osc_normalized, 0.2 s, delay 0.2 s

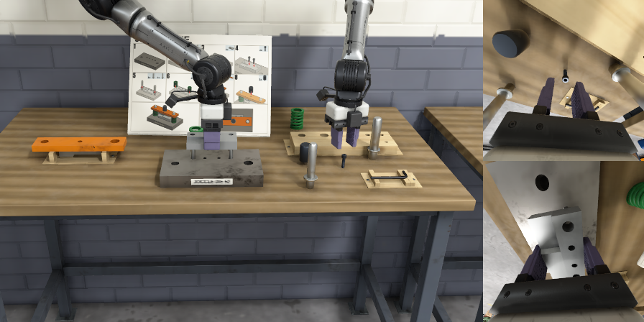R 2 35 91, 0 -1 -100, -96 28 0, 58. L 81 365 77, 1 0 -100, 0 100 0, 32. Base. Camera 1181 -300 636, -85 30 -44, 32 95 2

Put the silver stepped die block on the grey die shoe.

[-0.003, 0.001, -0.034, 0.000, 0.000, 0.000, -0.02, 0.000, 0.000, 0.000, 0.000, 0.000, 0.000, 0.32, 0.000, 0.000, 0.000]
